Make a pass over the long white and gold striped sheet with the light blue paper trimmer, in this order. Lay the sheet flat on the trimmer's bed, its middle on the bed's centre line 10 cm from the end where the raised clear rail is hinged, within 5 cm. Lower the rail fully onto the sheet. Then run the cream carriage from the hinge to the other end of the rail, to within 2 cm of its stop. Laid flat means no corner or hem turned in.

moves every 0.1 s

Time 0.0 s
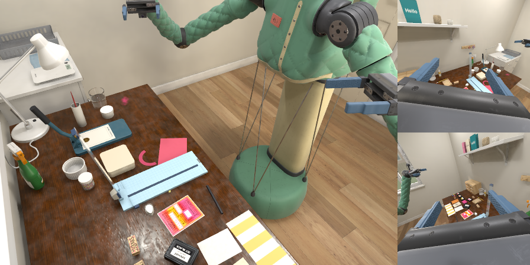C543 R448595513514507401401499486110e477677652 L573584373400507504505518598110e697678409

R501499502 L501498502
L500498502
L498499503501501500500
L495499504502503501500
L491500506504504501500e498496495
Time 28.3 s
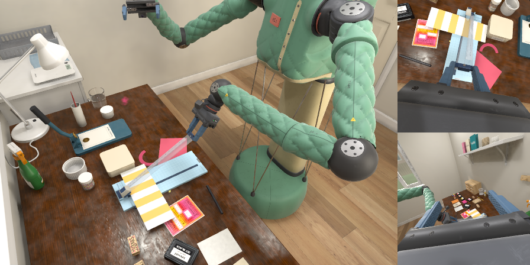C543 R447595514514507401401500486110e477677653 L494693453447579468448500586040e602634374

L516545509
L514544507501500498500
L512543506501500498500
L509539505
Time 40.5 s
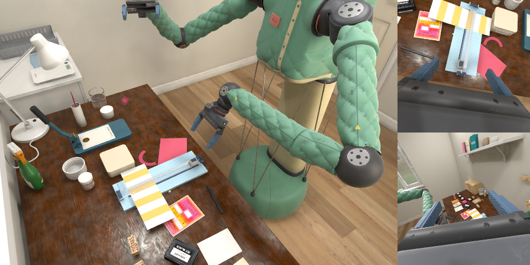C543 R447595514514507401401500486110e477677653 L501695455447578468448500586110e609641375

hold
hold
hold
hold
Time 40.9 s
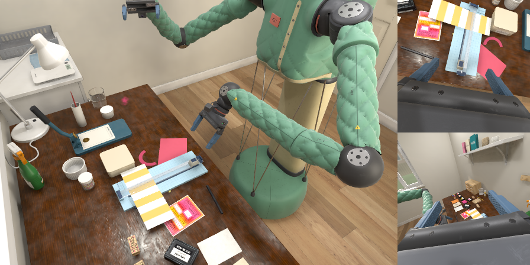C543 R447595514514507401401500486110e477677653 L501695455447578468448500586110e609641375

hold
hold
hold
hold
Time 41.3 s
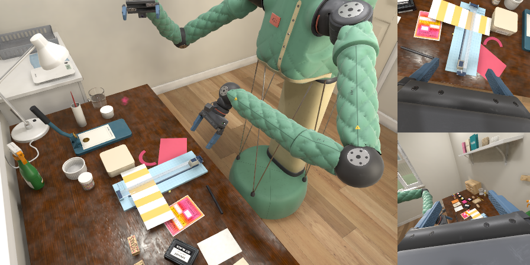C543 R447595514514507401401500486110e477677653 L501695455447578468448500586110e609641375

done
